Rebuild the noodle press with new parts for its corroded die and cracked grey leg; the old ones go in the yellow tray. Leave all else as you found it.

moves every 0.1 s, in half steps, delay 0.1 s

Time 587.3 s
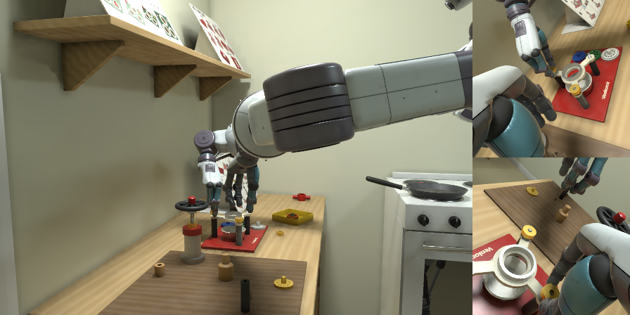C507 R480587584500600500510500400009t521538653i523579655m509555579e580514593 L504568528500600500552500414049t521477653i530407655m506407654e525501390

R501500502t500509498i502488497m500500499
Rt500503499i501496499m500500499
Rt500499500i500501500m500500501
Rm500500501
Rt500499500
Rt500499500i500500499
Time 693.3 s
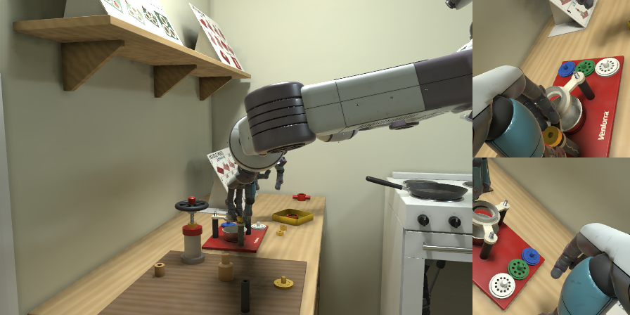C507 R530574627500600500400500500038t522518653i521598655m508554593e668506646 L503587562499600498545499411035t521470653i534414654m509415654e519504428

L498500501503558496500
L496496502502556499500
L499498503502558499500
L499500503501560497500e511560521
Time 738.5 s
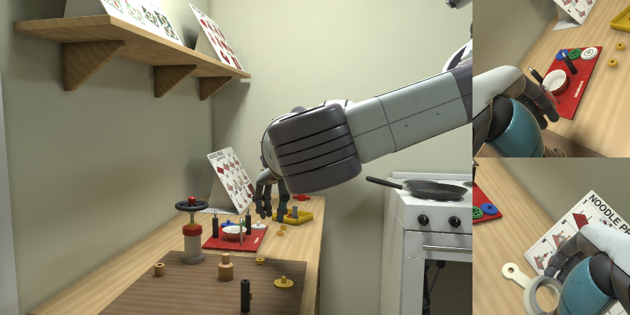C507 R547565691500600500402500481054t521519653i533591654m509595654e670504647 L525577525500600501560500420040t521472653i534412655m509412655e530515388

L476500400497490499500
L477500402500490500500e539474410
L475498403500488500500e542470411
L475496403499488498500e545470416
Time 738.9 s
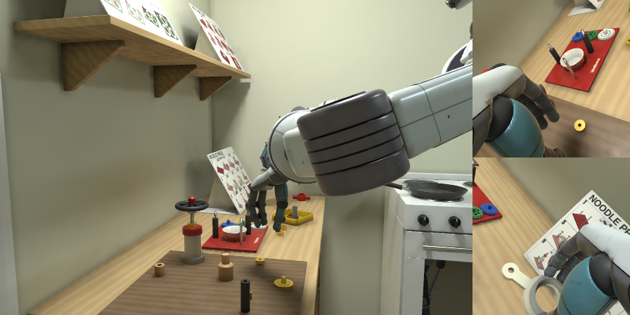C507 R547565691500600500402500481054t521519653i533591654m509595654e670503647 L521577506500600500565500424040t521472653i534412655m509412655e536512373

L474498401497488499500e548470419
L470500401498488501500e552470422
L466504403500490500500e554470425
L464508404499490498500t500499500i500501500m500501500e555472432
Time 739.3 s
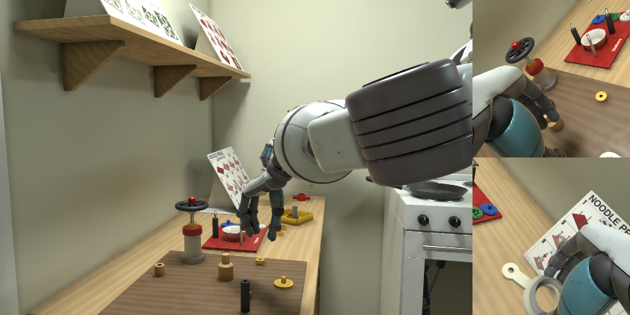C507 R547565691500600500402500481054t521519653i533591654m509595654e670504647 L514577483500600500572500431040t521472653i534412655m509412655e550504351

L463506405499490498500e554472439
L461504410500492500500e552470444
L466508421500492500500e545476457
L470508437
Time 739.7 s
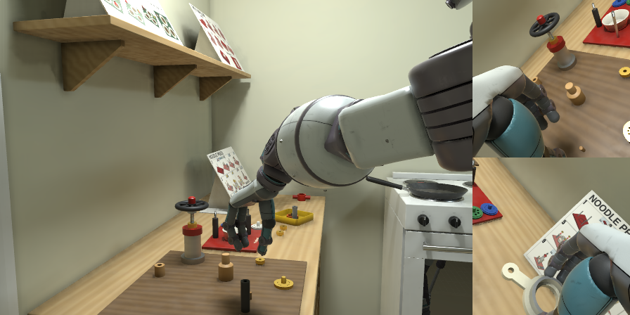C507 R547565691500600500402500481054t521519653i533591654m509595654e670504647 L506578464501600500577500436038t521471653i534413655m509413655e561498339

Rt502518498i499493499 L483516462500496500500
L494526483
L498516496
hold
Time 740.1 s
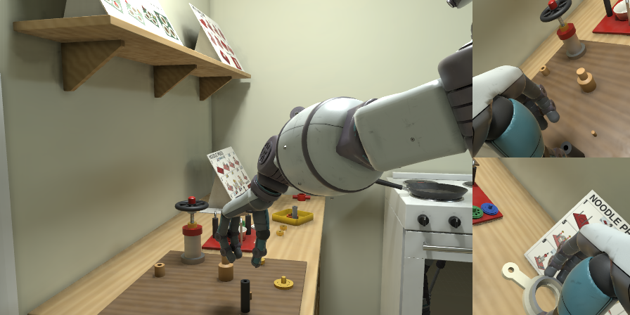C507 R547565691500600500402500481054t522519654i533592654m509595655e670503646 L504582459501600500578499437038t521471653i534413655m509413655e563498337

hold
hold
L500502500
L500506500
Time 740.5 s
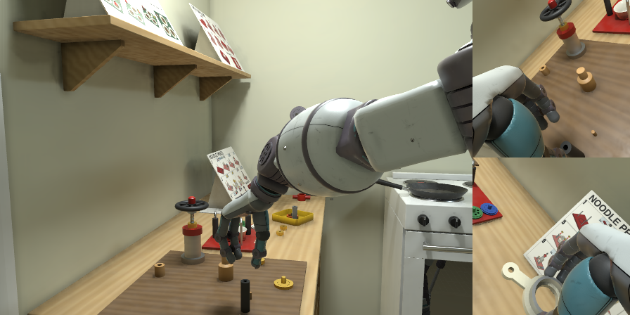C507 R547564691500600500402500481054t522519654i533592654m509595655e670503646 L504582458501600500578500437038t521471653i534413655m509413655e563498337

L500510500t500499500i500501500m500501500
L502512499
L502512499
L501512497
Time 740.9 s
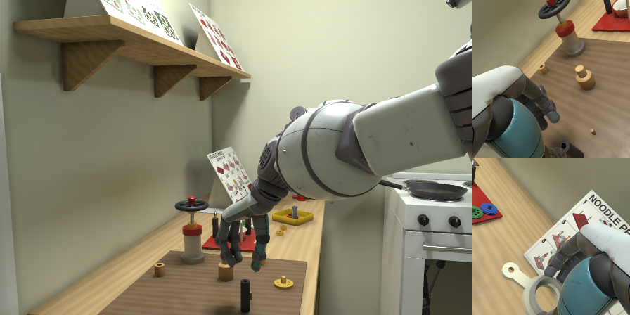C507 R547565691500600500402500481054t522519654i533592654m509595655e670503646 L504584458501600500578499437037t521471653i534413655m509414655e563499337

L499512498
L500512500
L500512500
L500512500
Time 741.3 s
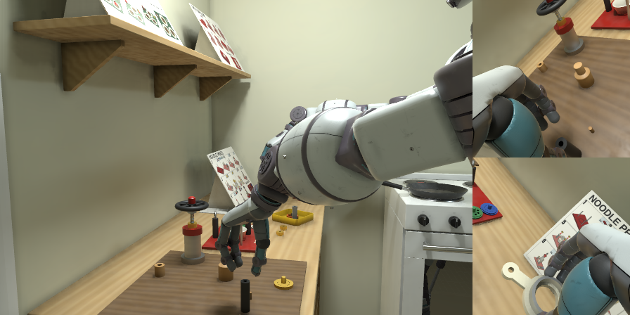C507 R547565691500600500402500481054t522519654i533592654m509595655e670503646 L504587458501600500578499437037t521471653i534414655m509414655e563499338

L502512499
L502512499
L500512500
L500512500t500499500m500501500
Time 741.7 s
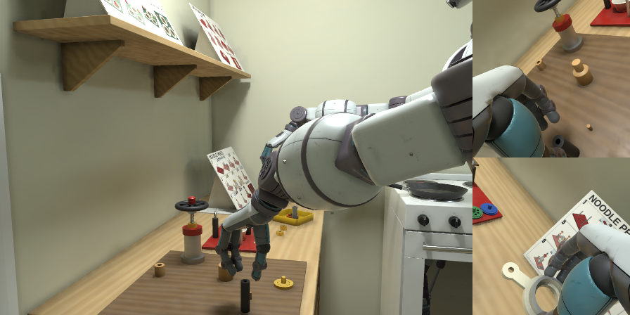C507 R547565691500600500402500481054t522519654i533592654m509595655e670503646 L504589458501600500578499437037t521471653i534414655m509414655e563500338

L500512500i500501500
L500512500
Rt500518497 L502512499
L501512497
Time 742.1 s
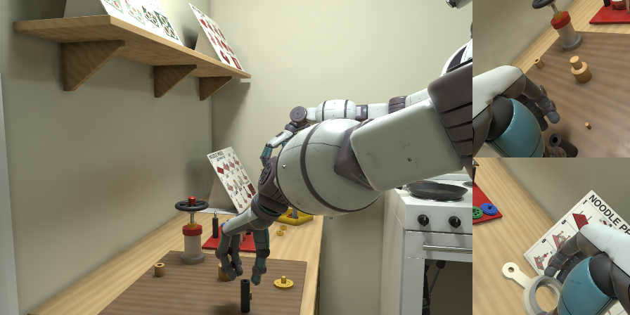C507 R547565691500600500402500481054t522519654i533592654m509595655e670503646 L504592458501600500578499437035t521470653i534414655m509414655e563501339

L499512498
L500512500
L500512500
L500512500
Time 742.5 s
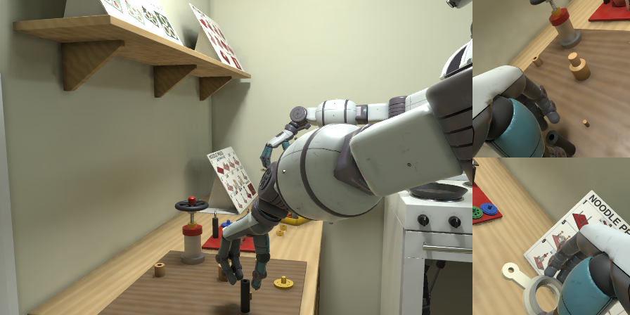C507 R547565691500600500402500481054t521519653i533592654m509596655e670503646 L504594458501600500578499437035t521470653i534414655m509414655e562502339

L500510500
L502510499
L502508499
L501506502
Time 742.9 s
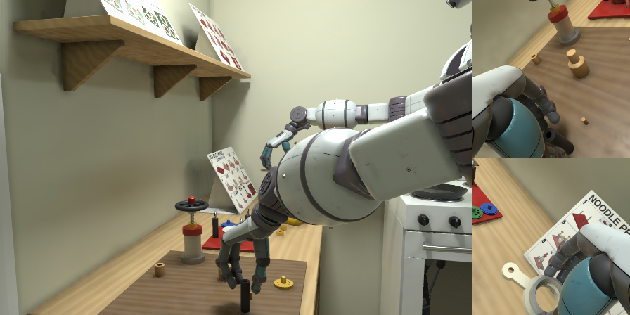C507 R547565691500600500402500481054t521519653i533592654m509596655e670503646 L504597458501600500578499437035t521470653i534414655m509414655e562503339

hold
L500500500
hold
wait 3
Lt500498500i500502500m500503500
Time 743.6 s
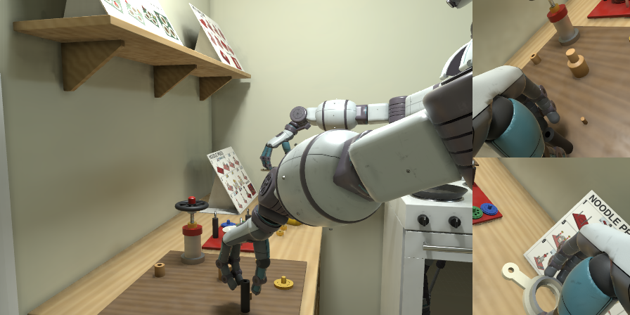C507 R547565691500600500402500481054t521519653i533592654m509596655e670503646 L504597458501600500578500437035t521470653i534414655m509414655e562503339

Lt500495500i500505500m500506500
Lt500495500m500506500
Lt500495500i500505500m500506500
Lt500495500i500505500m500506500
Lt500495500i500505500m500506500
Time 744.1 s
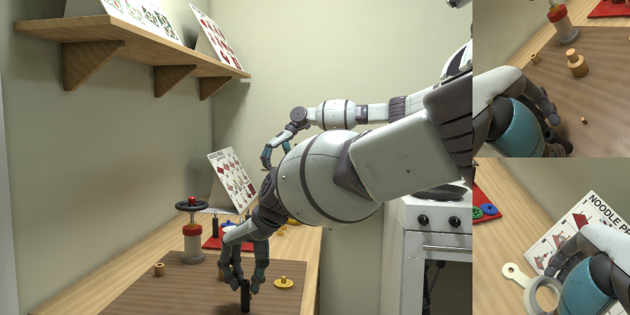C507 R547565691500600500402500481054t521519653i533592654m509596655e670503646 L504597458501600500578499437022t522464653i534420655m509422655e562503339

Lt500495500i500505500m500506500
Lt500495500i500505500m500506500
Lt499500500i500505500m500501499
Li500505500
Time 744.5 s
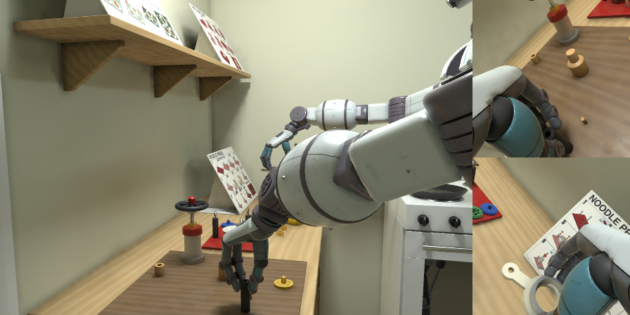C507 R547565691500600500402500481054t521519653i533592654m509596655e670503646 L504597458501600500578500437013t522460654i534427655m510427656e562503339

Li500505500
Lt500496499i500501499m500502499
Lt501491498i499502499m499504499
Lt502486496i499504498m499506498
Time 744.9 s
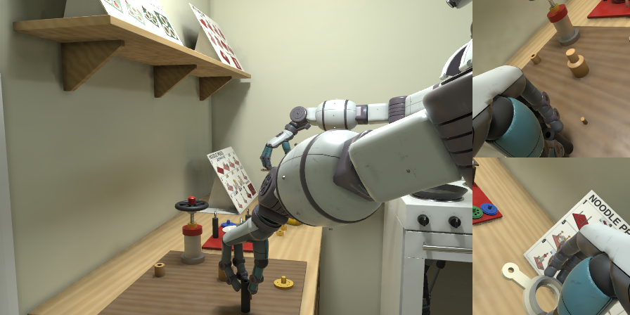C507 R547565691500600500402500481054t521519653i533592654m509596655e670503646 L504597458501600500578499437012t521461654i534430655m509427654e562503339

Lt501486496i498506498m499507497
hold
hold
L500498500t501487496i499507497
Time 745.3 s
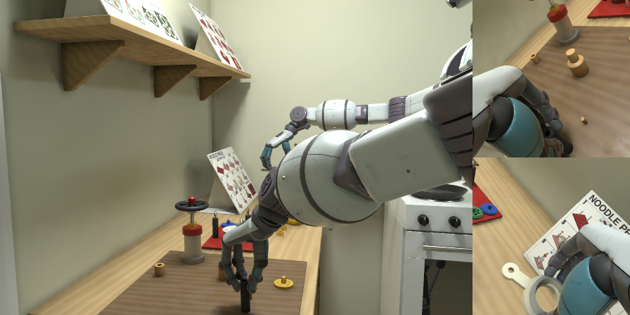C507 R547565691500600500402500481054t521519653i533592654m509596655e670503646 L504597458501600500578499437009t521458653i533429655m509428654e562503339

L500492500
L500488500
L502488499t501486496m500507497
L502488499
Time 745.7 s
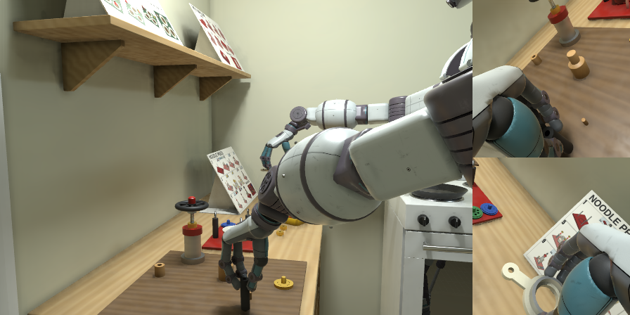C507 R547565691500600500402500481054t521519653i533592654m509596655e670503646 L504596458501600500578500437009t521458653i534430654m509428654e562503339

L500488500
L500488500
L499488498
L499488498
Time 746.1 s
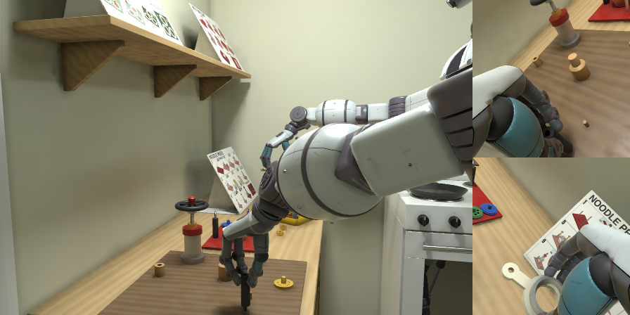C507 R547565691500600500402500481054t521519653i533592654m509596655e670503646 L505593458501600500578500437009t521458653i534430654m509428654e563502338

L500488500
L500488500
L500486500e497488499
L500490500
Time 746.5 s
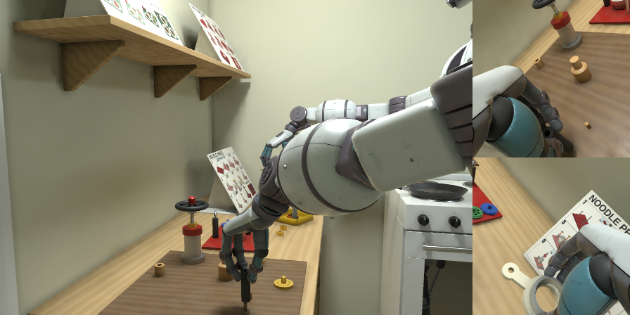C507 R547565691500600500402500481054t521519653i533592654m509596655e670503647 L504591458501600500578500437009t521458653i534430654m509428654e563500338

hold
hold
hold
hold
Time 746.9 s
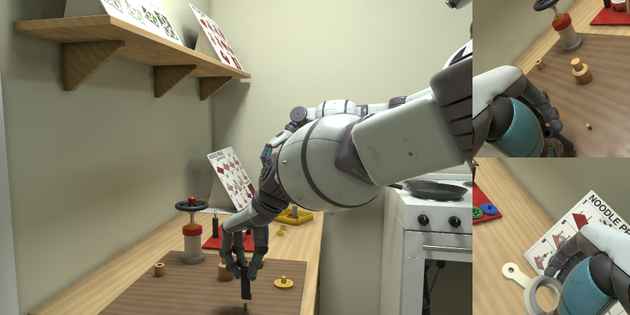C507 R547564691500600500402500481054t521519653i533592654m509596655e670503647 L504590458501600500578499437009t521458653i534430654m509428654e563500338

L502478499
L501456502
Rt502518497 L502442513498502501500
L506446529498504501500
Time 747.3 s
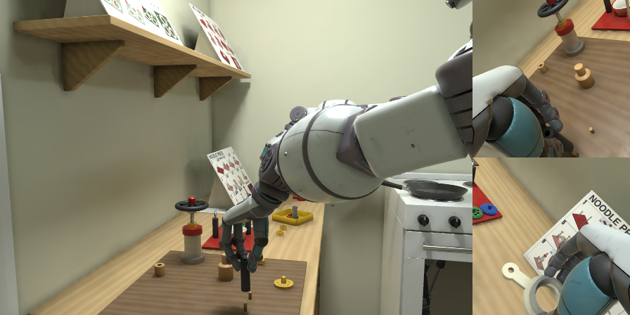C507 R546564691500600500402500481054t521519653i533592654m509596655e670503647 L504584458500600500578500437009t521458653i534430654m509428654e563498337

L508458554500506500500
L508472577500506500500
L509482588499508498500e443518556
L509482588500508500500e442516559
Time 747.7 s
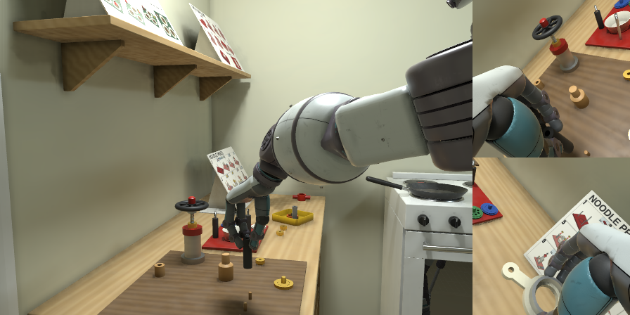C507 R547565691500600500402500481054t522519653i533592654m509595655e670503647 L506576471500600500575500434009t521458653i534430654m509428654e558500342

L509478588500508500500e446516561
L513482588500508500500e446518566
L510476589501508502500e448514569
L509486588500508500500e450516573
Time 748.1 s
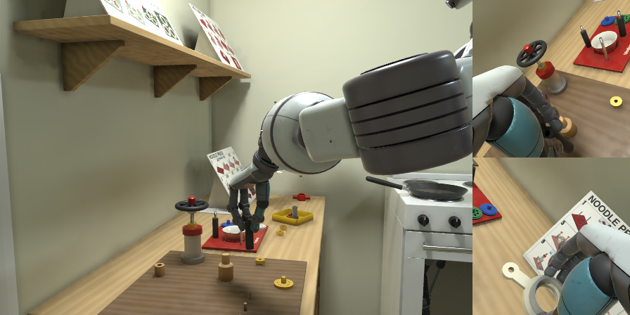C507 R547565691500600500402500481054t522519653i533592654m509595655e670504647 L509571492500600499570499429009t521458653i534430654m509428654e543504359

L503482589500508500500e452512574
L498484589500508500500e456510576
L495492588501510502500e459512577
L490492590503510501500e462510580
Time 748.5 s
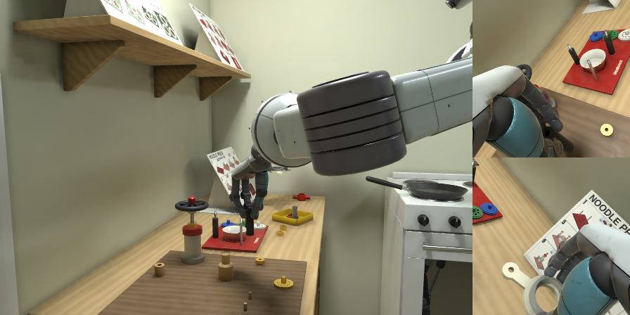C507 R547565691500600500402500481054t522519653i533592654m509595655e670503647 L508568509500600499566499425009t521458653i534430654m509428654e535506372

L492496590502508499500e463510582
L493494591501508502500e469508583
L494500589501510502500e473508583
L492496590501510502500e475504583
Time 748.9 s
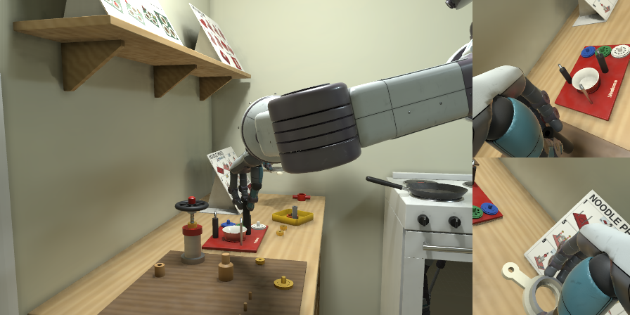C507 R546564691500600500402500481054t522519653i533592654m509595655e670503647 L506567530500600499560499420009t521458653i534430654m509428654e526508394

Rt500517498i500493499 L493498587500508500500e477506583
L492496590502508499500e480506584
L492492590503508501500e485500584
L494496586501508502500
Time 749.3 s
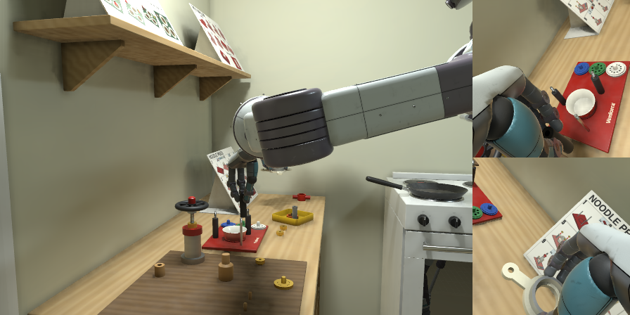C507 R547565691500600500402500481054t521519653i534592654m509595655e670504647 L504567549501600499555499417009t521458653i534430654m509428654e521509412

L497498573501508502500
L498504557501506502500
L498514532
L498520510503502501500
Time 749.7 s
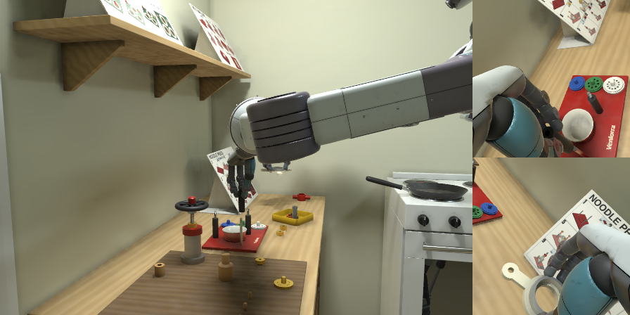C507 R547565691500600500402500481054t521519653i534592654m509595655e670503647 L504568562500600499552499414009t521458653i534430654m509428654e520510424

hold
L498504496
hold
hold
